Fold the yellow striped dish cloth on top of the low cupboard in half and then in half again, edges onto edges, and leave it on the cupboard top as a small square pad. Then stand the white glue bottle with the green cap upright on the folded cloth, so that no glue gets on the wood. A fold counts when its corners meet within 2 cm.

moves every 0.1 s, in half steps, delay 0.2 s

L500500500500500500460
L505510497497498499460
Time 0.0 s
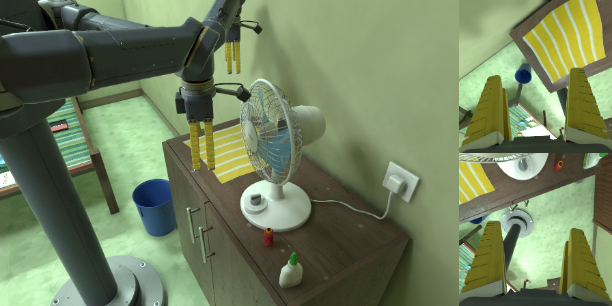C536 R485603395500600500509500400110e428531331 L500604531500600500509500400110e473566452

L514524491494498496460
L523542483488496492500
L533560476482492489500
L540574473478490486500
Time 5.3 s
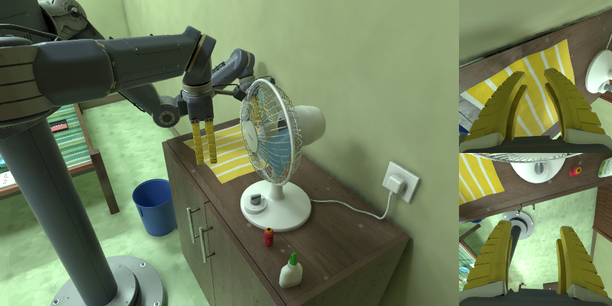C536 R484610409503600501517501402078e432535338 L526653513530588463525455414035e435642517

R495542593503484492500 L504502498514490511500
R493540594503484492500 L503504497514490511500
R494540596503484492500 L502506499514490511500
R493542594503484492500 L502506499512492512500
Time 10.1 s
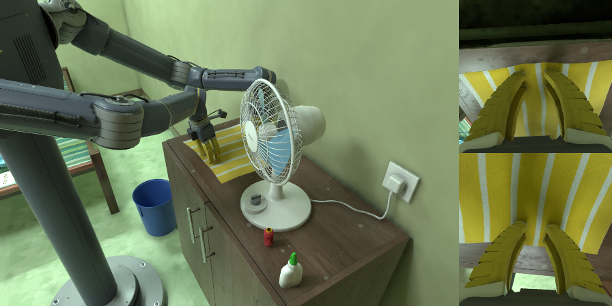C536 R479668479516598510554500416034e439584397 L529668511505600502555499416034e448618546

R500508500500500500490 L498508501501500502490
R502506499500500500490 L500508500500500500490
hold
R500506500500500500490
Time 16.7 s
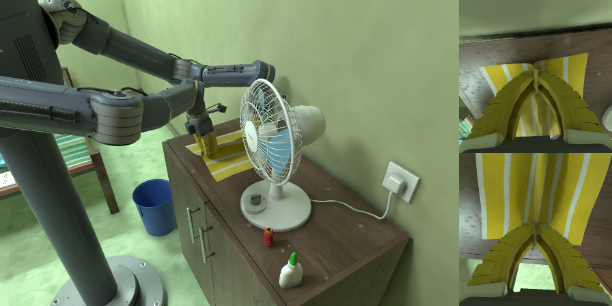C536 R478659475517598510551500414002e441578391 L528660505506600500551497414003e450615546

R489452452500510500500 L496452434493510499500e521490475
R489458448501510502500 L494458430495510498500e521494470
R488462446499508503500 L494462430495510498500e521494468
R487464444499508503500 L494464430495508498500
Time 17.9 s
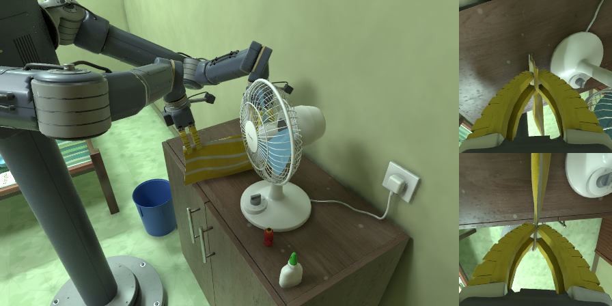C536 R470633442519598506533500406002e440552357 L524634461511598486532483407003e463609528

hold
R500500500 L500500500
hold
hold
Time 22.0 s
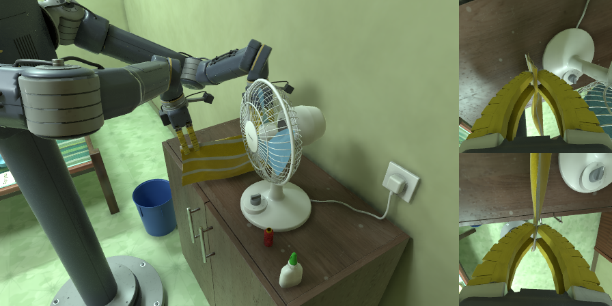C536 R470631439518598506531500405002e440550354 L524632457511598484531481407003e464608525

R486536546502500499500 L486536546508502503500e480518527
R485540549 L484542547508502503500e478518528
R482544548 L485544549508500503500e477516531
R482544548 L484544547508498503500e476516529
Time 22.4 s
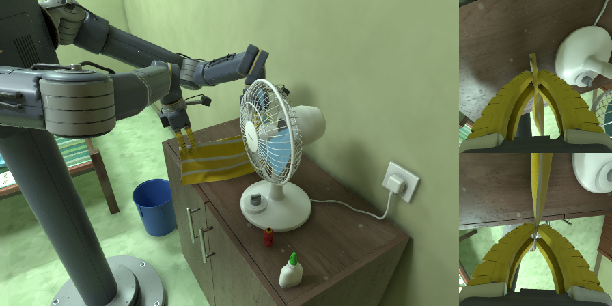C536 R467638448518598506531500405002e441554361 L521639466509599488530486406003e461610531

R484544547500500500500 L484544547508500503500e475518527
R486544546 L486544546508500503500
R484544547 L486544546507500501500
R484544547 L484544547507500501500
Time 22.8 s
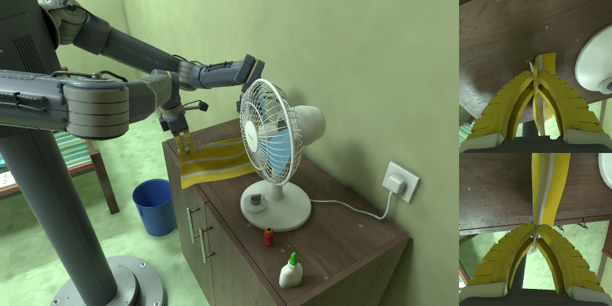C536 R463648458518598506531500405002e443562372 L518648476507600494531492405003e455614537

R484544547 L482544548505500502500
R482542548 L484544547505500502500
R483540550 L485542549505500502500e467520524
R483538550 L485540549
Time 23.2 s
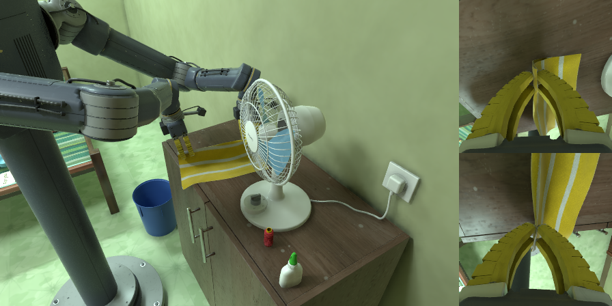C536 R460657468518598506531500405002e443570382 L514658487506600498531497405003e449618543

R486534546 L485536544503500501500
R489524538e487542530 L486524537
R490514527e487550515 L491514528502500499500
R495506513e491532504 L496506515
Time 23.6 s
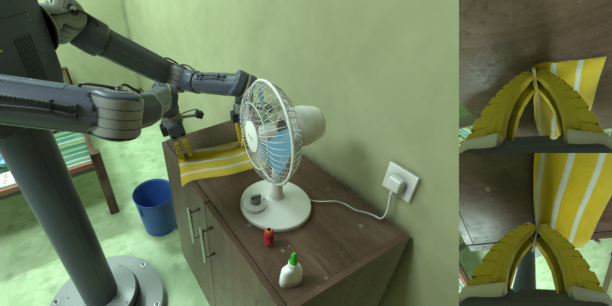C536 R456665479518598506531500405002e441577393 L511667497505600501531499405003e443621549

R498502505
hold
hold
R500500500500500500538 L500500500500500500537
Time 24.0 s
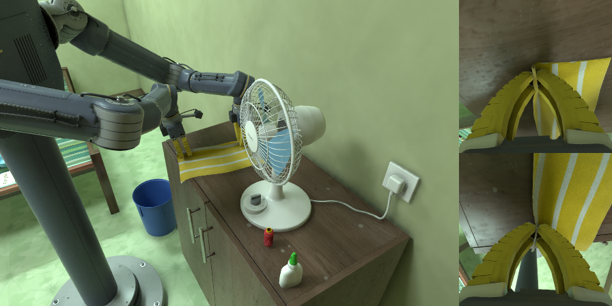C536 R455667481518598506531500405002e439584395 L510668500505600501531500405003e440621551

hold
hold
hold
hold
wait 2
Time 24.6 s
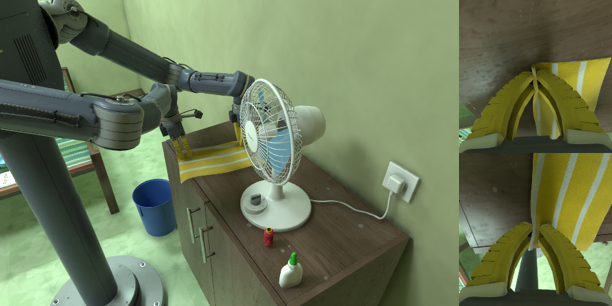C536 R455667481518598506531500405025e439584395 L510668500505600501531500405003e440621551

hold
hold
hold
hold
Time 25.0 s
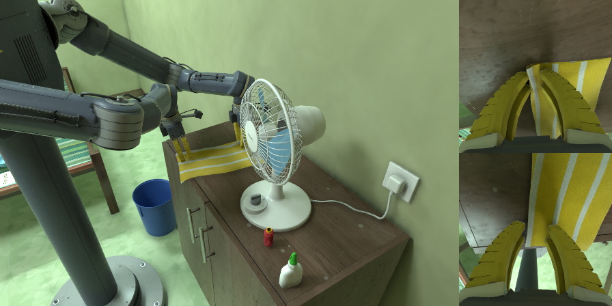C536 R455667481518598506531500405041e439584395 L510668500505600501531500405026e440621551

hold
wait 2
R499500503 L498500501
R499498503 L499498503
R500490504 L498490505
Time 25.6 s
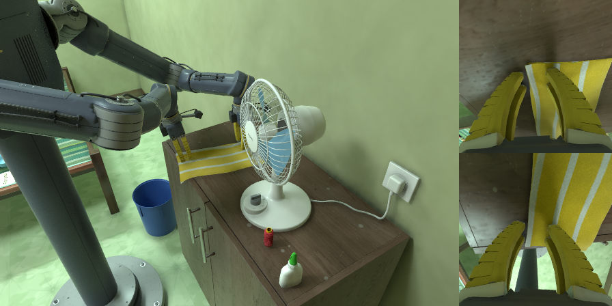C536 R455667482518598506531500405041e439584396 L510668500505600501531500405041e440621552

R500476504500498500500 L496474506500502500500
R505466502500488500500 L487462506501512502500
R522464494498468501500 L476462500500532500500
R537472485496450502500 L466472494500550500500e490494520
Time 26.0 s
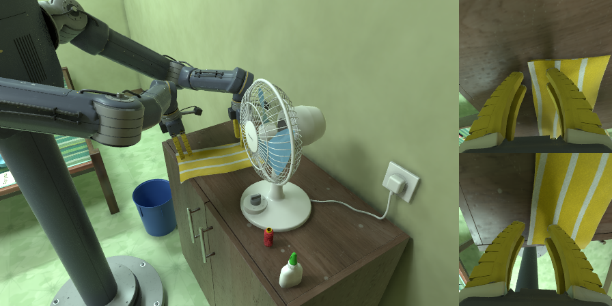C536 R456662482518598507535500406041e440581395 L509662501505600501527500404041e441618555

R543486478495442503500 L464484488500558500500e486504513
R545496475495442503500 L464494484498558501500e485508509
R545498475495442503500 L462498485498558501500e484508508
R545498475496440502500 L462498485500560500500e485508507
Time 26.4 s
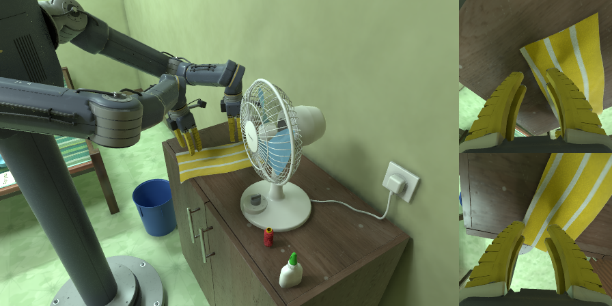C536 R463658479514599509565498424041e440579391 L502658499506600499492500400041e439618558

R546498472496440502500 L462500485500560500500e485508507
R546498472496440502500 L462500485500560500500e486508504
R545498475495440503500 L462498485500560500500e486508504
R545500475494440501500 L462496485501558502500e487508501
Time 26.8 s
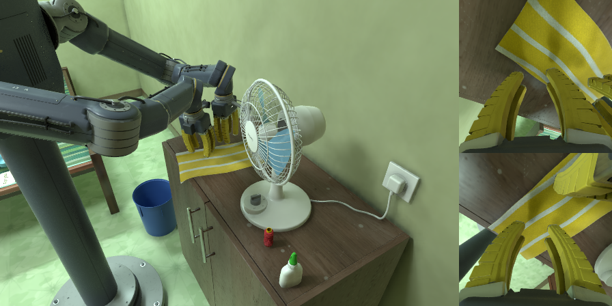C536 R475657472506599511594498466041e440582387 L493658495506600496444500417041e434620560

R545500475496440500500 L462498485501558502500e487510501
R544502475496444502500 L464502484498556501500e487510500
R538504478496450502500 L468506484498550501500e488512497
R530510484497460499500 L477510484500540500500e490516492
